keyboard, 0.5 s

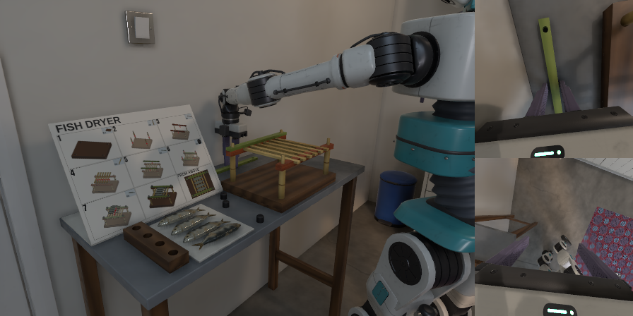R 733 149 1107, 0 100 0, 82 0 -57, 128. L -26 396 1145, 0 100 0, 73 0 -68, 32. Base. Camera 412, 0 31 95, 100 0 0

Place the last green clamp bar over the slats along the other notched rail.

L> f1 x32
